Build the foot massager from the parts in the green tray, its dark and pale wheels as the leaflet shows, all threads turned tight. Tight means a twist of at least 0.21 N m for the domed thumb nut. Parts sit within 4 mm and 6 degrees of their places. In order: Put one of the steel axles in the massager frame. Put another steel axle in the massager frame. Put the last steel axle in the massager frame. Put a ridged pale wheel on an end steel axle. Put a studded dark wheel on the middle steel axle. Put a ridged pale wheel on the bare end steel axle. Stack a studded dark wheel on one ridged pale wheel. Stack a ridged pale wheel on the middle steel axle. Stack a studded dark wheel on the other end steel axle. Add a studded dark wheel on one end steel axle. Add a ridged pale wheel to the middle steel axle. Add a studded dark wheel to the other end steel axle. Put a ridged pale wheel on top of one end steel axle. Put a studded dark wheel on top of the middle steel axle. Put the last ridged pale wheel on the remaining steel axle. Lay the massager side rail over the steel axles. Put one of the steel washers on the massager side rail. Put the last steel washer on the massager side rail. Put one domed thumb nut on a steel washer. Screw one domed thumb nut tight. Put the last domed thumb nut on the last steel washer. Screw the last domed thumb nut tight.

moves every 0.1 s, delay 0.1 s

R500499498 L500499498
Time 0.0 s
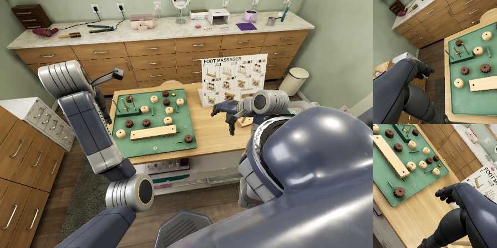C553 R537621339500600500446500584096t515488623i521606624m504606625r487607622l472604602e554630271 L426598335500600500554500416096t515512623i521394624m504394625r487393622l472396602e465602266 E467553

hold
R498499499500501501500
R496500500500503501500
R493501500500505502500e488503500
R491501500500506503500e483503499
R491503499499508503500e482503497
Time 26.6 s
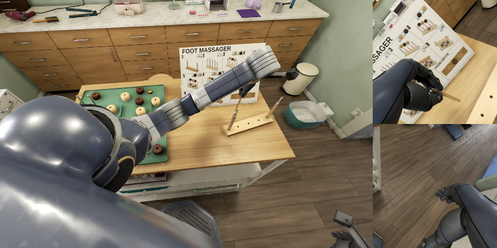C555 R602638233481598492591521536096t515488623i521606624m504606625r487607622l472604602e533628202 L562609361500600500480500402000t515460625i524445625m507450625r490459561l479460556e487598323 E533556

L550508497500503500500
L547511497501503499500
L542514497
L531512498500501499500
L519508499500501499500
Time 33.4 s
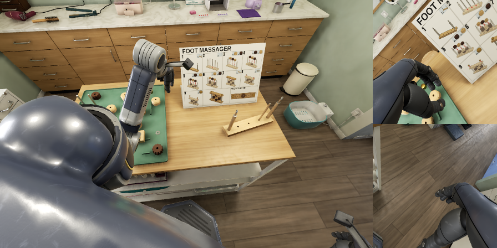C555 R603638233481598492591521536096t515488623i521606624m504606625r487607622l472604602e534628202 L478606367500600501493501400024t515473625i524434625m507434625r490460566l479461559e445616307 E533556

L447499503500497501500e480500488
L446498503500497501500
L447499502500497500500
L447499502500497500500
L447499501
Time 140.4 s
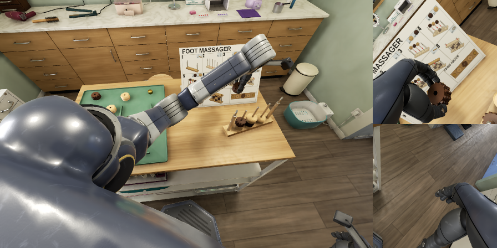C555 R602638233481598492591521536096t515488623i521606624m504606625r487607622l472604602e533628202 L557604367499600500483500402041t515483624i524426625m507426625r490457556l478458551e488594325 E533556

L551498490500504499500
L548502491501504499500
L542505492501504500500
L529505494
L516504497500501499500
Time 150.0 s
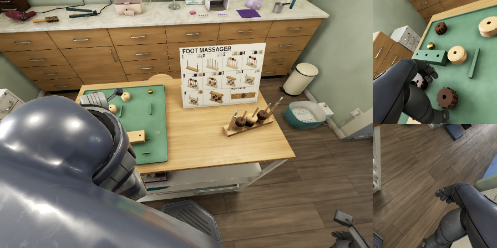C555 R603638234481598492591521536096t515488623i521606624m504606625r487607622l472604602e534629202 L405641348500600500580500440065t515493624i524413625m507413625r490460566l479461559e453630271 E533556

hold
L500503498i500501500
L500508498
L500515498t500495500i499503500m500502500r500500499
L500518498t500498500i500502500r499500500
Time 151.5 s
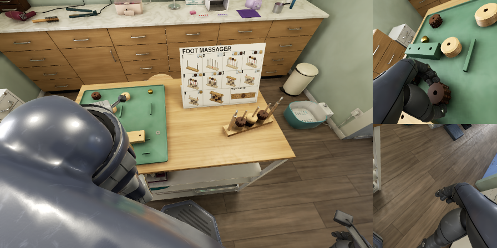C555 R603638234481598492591521536096t515488623i521606624m504606625r487607622l472604602e534629202 L405650347500600500580500440042t515483625i524426625m507425626r490460566l479461559e458631267 E533556

Lt500496499i500502500m500501499r500500499l500500499
Lt501491498i500505499m500504498r500500497l501500497
Lt501488498m500505499
Lt501490498i499505499r500500497
Lt500489498i499506499m500507499r500500497l501499497
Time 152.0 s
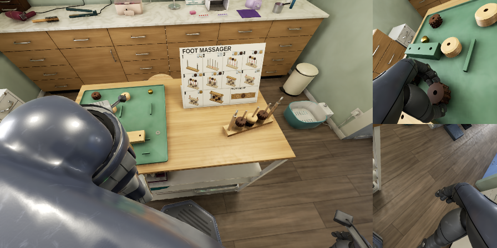C555 R603638234481598492591521536096t515488623i521606624m504606625r487607622l472604602e534629202 L405650347500600500580500440041t515482624i524426625m506425625r490460564l479461557e458631267 E533556

Li499507499
Lr500500497
Lr500500497l500500498
L500498499
L500493499i499505499r500499497l500500498
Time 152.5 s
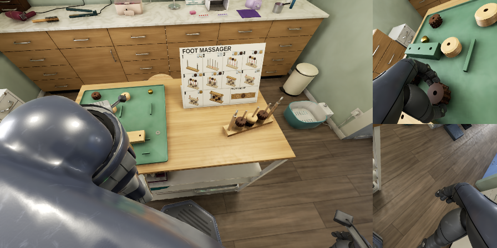C555 R603638234481598492591521536096t515488623i521606624m504606625r487607622l472604602e534629202 L405650347500600500580500440041t515482624i524427625m507426625r490460560l479460554e458631267 E533556

L501487500
L509478503501502500500
L519471507501505499500r499499499l500499499
L530471511500508499500
L538475514500510500500e486497511
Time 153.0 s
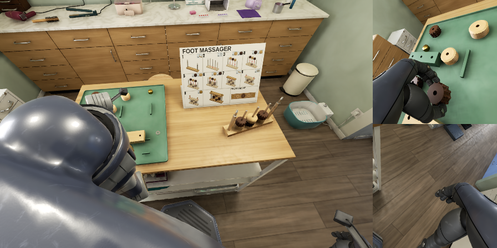C555 R603638234481598492591521536096t515488623i521606624m504606625r487607622l472604602e534629202 L411639350500600501577500436041t515482624i523427625m507426625r490459557l479460551e455630270 E533556

L543479514500511500500r500499499l500499499
L545482513500511500500
L547485512500511500500
L547488511500510499500
L548490509500510499500
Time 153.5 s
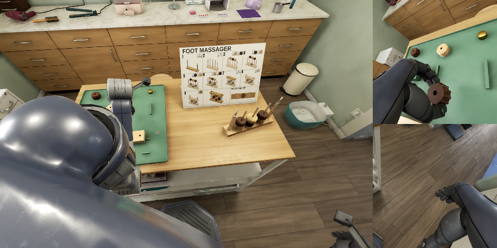C555 R603638234481598492591521536096t515488623i521606624m504606625r487607622l472604602e534629202 L433630357499600501563501423041t515482624i523427625m507426625r490458556l478458551e450629276 E533556

L549491508500511500500
L549491506500511500500
L549492505500510499500e496494521
L549492505500510499500
L549492504500511500500
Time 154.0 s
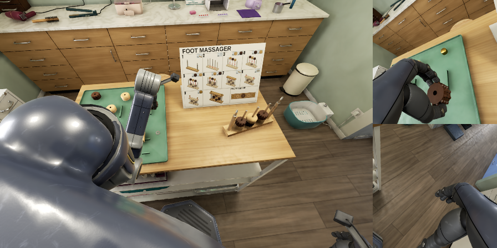C555 R603638233481598492591521536096t515488623i521606624m504606625r487607622l472604602e534628202 L463624362500600501545501411041t515482624i523427625m507426625r490458556l478458550e448627286 E533556

L550492503500511500500
L550492502500510499500
L549492501500510499500
L549491500500511499500
L549490499500511500500e514486527
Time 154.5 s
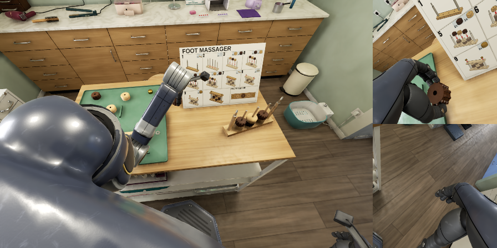C555 R603638233481598492591521536096t515488623i521606624m504606625r487607622l472604602e533628202 L491620364500600500526500403041t515482624i523427625m507426625r490458556l478458550e452622300 E533556

L549489498500510500500e516485526
L549488497500510499500e520485523
L549488495500511499500e523485521
L548487493500511499500
L547486491500510499500
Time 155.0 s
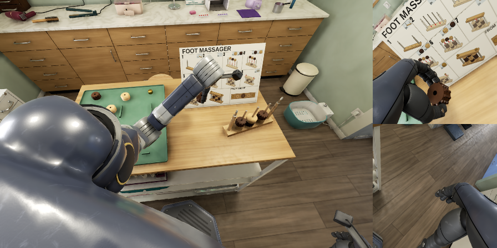C555 R602638233481598492591521536096t515488623i521606624m504606625r487607622l472604602e533628202 L516615363500600500508500400041t515482624i523427625m507426625r490458556l478458550e462613314 E533556

L547485490501510500500
L547485489501511500500
L546486487500511499500
L545488485500510499500e527482507
L542492485500510499500
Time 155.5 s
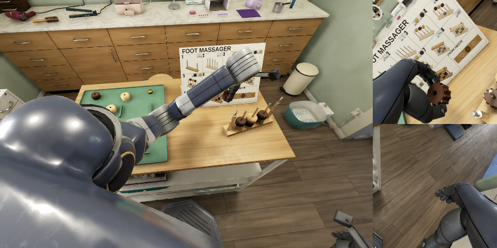C555 R602638233481598492591521536096t515488623i521606624m504606625r487607622l472604602e533628202 L546607357500600500486500401041t515482624i523427625m507426625r490458556l478458550e479604321 E533556

L537495485500509499500
L527498488500506499500
L516499493501504500500
L506500497
hold
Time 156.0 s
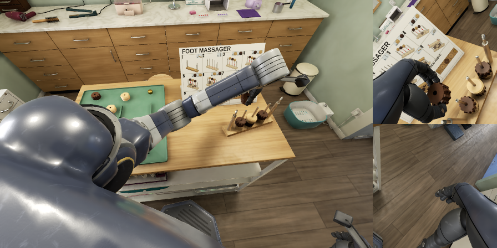C555 R602638233481598492591521536096t515488623i521606624m504606625r487607622l472604602e533628202 L561605351500600501473501404041t515482624i523427625m507426625r490458556l478458550e489598322 E533556

hold
L499499499
L499500498
L501504496
L503509493
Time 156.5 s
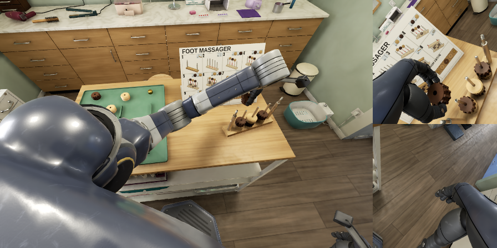C555 R602638233481598492591521536096t515488623i521606624m504606625r487607622l472604602e533628202 L561606351500600501473501404041t515482624i523427625m507426625r490458556l478458550e489599322 E533556

L504514491
L504515491
L503513494
L501510497
L499509498
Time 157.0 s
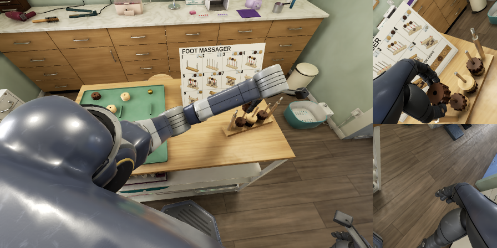C555 R602638233481598492591521536096t515488623i521606624m504606625r487607622l472604602e533628202 L564613347500600501473501404041t515482624i523427625m507426625r490458556l478458550e489602319 E533556

L499510499
L499515500
L499522500e492509496
L499526500e491510495
L499527499e492511493
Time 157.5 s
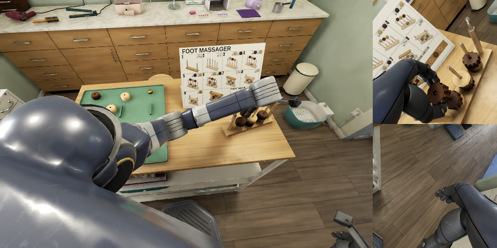C555 R602638233481598492591521536096t515488623i521606624m504606625r487607622l472604602e533628202 L564621347500600501473501404041t515482624i523427625m507426625r490458556l478458550e487606317 E533556

L499522499e493509494
L499516499
L499507499
hold
L499499500
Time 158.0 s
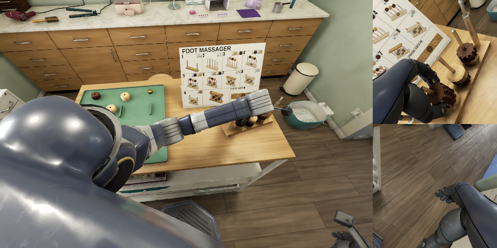C555 R602638233481598492591521536096t515488623i521606624m504606625r487607622l472604602e533628202 L564632347500600501473501404041t515482624i523427625m507426625r490458556l478458550e484610314 E533556

hold
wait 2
L499499499
L498499499
hold
hold
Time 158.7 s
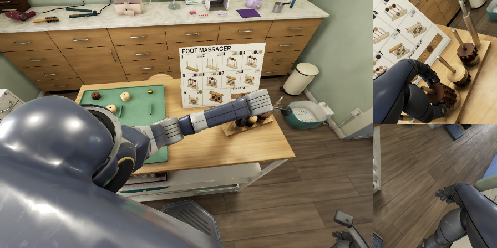C555 R602638233481598492591521536096t515488623i521606624m504606625r487607622l472604602e533628202 L563632347500600501473501404041t515482624i523427625m507426625r490458556l478458550e483610314 E533556

hold
Lt500494500i500503500m500503499
Lt501500500i500501500m500501500
Lt500501500i500498500m500498500
Lt500502500i500497500m500497500
Lt500503500i500496500m500496500
Lt500506500i500493500m500493500r500501502l500501501
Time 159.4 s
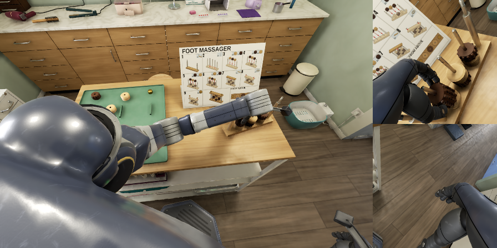C555 R602638233481598492591521536096t515488623i521606624m504606625r487607622l472604602e533628202 L563632347500600501473501404044t515484624i524425625m507425625r490458556l478458550e483610314 E533556

Lt500505500i500493500r500503503l501502505
Lt500503500r500501506l500501504
Ll501502504
Lr500500503l500501504
L499496499r500500502l501501504
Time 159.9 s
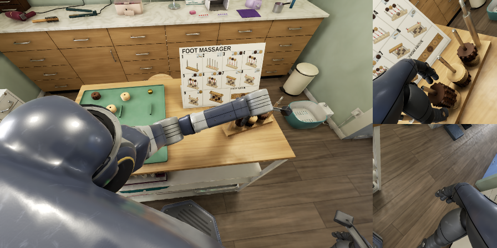C555 R602638233481598492591521536096t515488623i521606624m504606625r487607622l472604602e533628202 L564632347500600501473501404057t515490624i524417625m507417625r490460561l478460555e483610314 E533556

L499490499r500500502l500499503
L500481499r500500502l500500502
L499471500r500500502l500500501
L494464501500499500500m500499500r500500502
L488460503500497500500
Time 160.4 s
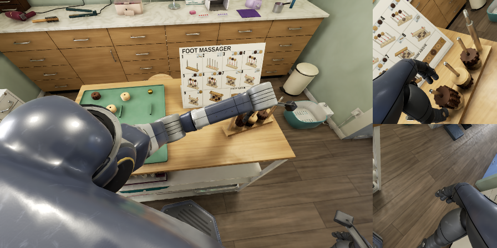C555 R602638233481598492591521536096t515488623i521606624m504606625r487607622l472604602e533628202 L563623347500600501474501404058t515490624i524417625m507417625r490460565l478461559e486607316 E533556

L476465508500495500500i500499500
L463477514499495500500e483496510
L455490517499495500500t500501500e473503507
L452498518500494500500
L451503517500494500500
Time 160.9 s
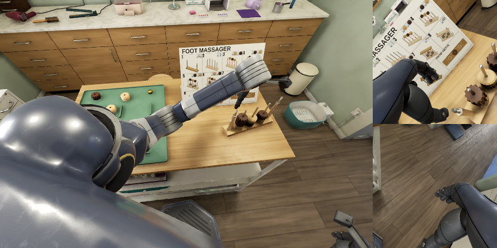C555 R602638233481598493591521536096t515488623i521606624m504606625r487607622l472604602e533628202 L548609353501600500481500402059t515490624i524416625m507416625r490460566l478461559e480604321 E533556

L452505517500495500500
L452506516500495501500i500499500m500499500
L452507515500494501500e470511491
L453508515500494500500t500501500
L453509516500495500500
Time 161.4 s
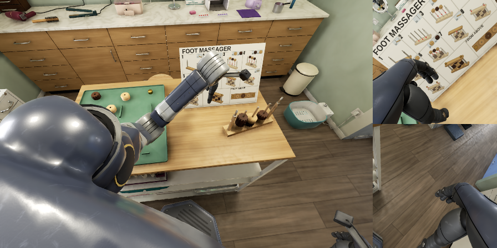C555 R602638233481598492591521536096t515488623i521606624m504606625r487607622l472604602e533628202 L521612363500600500492500400060t515491624i524415625m507416625r490460566l478461559e463612316 E533556

L452509515500495501500m500499500
L452509515500494501500
L452509515500494500500i500499500
L453509515500495500500e481506485
L453509514500495500500e482505486
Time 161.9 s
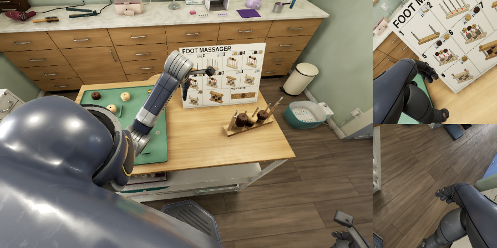C555 R602638233481598492591521536096t515488623i521606624m504606625r487607622l472604602e533628202 L495617372501600500503500400061t515491624i524415625m507415625r490460566l478461559e451618307 E533556

L452509514500494500500e486505487
L452509515501494501500t500501500e488504488
L453509515501495501500e489502490
L453510514500495500500m499499500e490501492
L453510514500494500500e490500494
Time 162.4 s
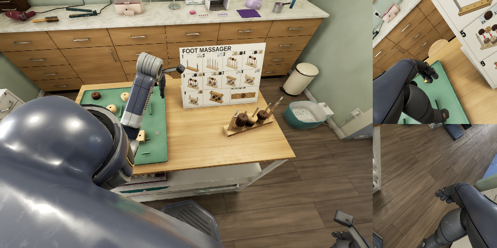C555 R603638233481598492591521536096t515488623i521606624m504606625r487607622l472604602e534628202 L468623380500600500513500401062t515492624i524414625m507415625r490460566l478461559e443620300 E533556

L453510514500494500500t500501500i500499500m500499500e490499496
L454510514500494500500e490497497
L453511514501494501500m500499500e490496499
L453511514501495501500
L454512514501495500500
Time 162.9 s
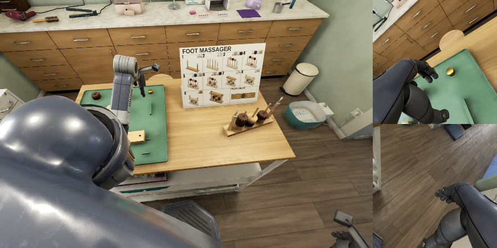C555 R603638233481598492591521536096t515488623i521606624m504606625r487607622l472604602e534628202 L442629389500600499524499403064t515493624i524414625m506414625r490460566l478461559e438619298 E533556

L455514514501494500500
L457516513500494500500t500501500i500499500
L462518511500495500500
L470515508501496501500
L481510505
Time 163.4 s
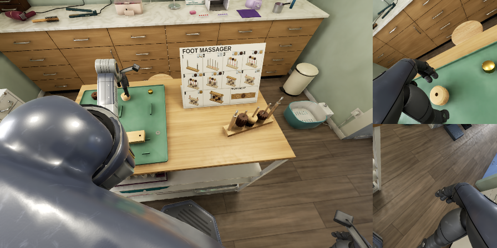C555 R603638233481598492591521536096t515488623i521606624m504606625r487607622l472604602e534628202 L418638397501600499534499406065t515493624i524413625m506413625r490460566l478461559e433615300 E533556

L491505502501499501500
L497501500
hold
hold
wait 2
L501499498
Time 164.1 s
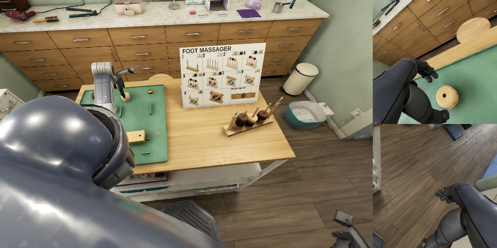C555 R603638233481598492591521536096t515488623i521606624m504606625r487607622l472604602e534628202 L412641399500600500536500407065t515493624i524413625m506413625r490460566l478461559e432615301 E533556

L502499498
L502499498
hold
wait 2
L500502499i500501500
L500507499t500499500
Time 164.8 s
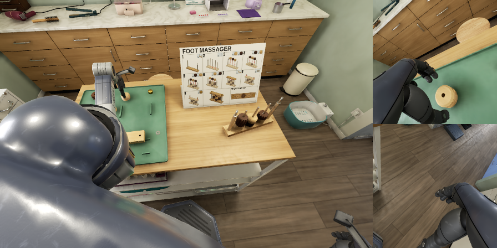C555 R603638233481598492591521536096t515488623i521606624m504606625r487607622l472604602e534628202 L412641398500600500536500407065t515493624i524413625m506413625r490460566l478461559e432615301 E533556

L500513499t500495500i500503500m500502500r500500499e499501497
L500516499t500497500r500500501
L500514499t500496500i500503500m500503500r500500499
L500509499t500501500i500501500m500501500r500500501
L500504499t500501500
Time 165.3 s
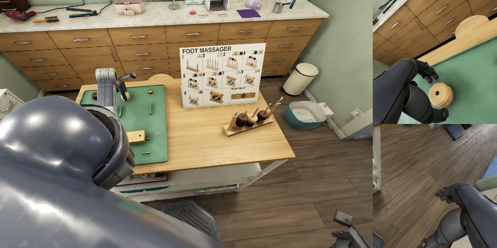C555 R603638233481598492591521536096t515488623i521606624m504606625r487607622l472604602e534628202 L412649399500600500536500407059t515490624i524416625m506415625r490460566l478461559e433616299 E533556

Lt500501500
hold
Lt500496500i500504500m500504500
Lt500488500i500512500m500512500
Lt500488500i500512500m500512500
Lt500498500i500503500m500504500
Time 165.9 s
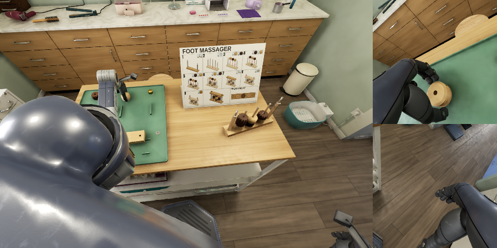C555 R603638233481598492591521536096t515488623i521606624m504606625r487607622l472604602e534628202 L412650399500600500536500407056t515489624i524418625m506418625r490460566l478461559e433616299 E533556

Lt500497499i500500499r500500499
Lt501492499i499502500m500501499r500500497l501500498
Lt501489498i499504499m500504498
Lt501491499i499505500r500500497l501499497
Lt500490499i500508499m500507499r500500497
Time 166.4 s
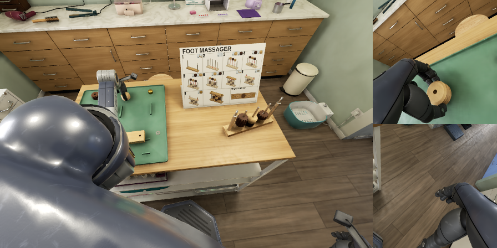C555 R603638233481598492591521536096t515488623i521606624m504606625r487607622l472604602e534628202 L412650399500600500536500407042t515481624i524424625m506424625r490460564l479461558e433616299 E533556

Lm500506499r500500497l501500497
Lt500489498r500500497l500500498
L500498498t501488498i499506499r500500497l500500498
L500492498l500500498
L502485498r500499497l500499498
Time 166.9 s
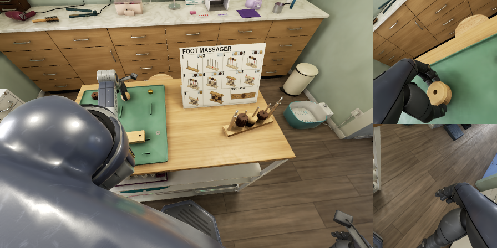C555 R603638233481598492591521536096t515488623i521606624m504606625r487607622l472604602e534628202 L412650399500600500536500407041t515482624i524426625m506426625r490460560l479460554e433616299 E533556

L512476496500501500500
L524471493500503500500
L536472490500504500500r499499499l500499499
L544476488500505500500
L547479487500506500500
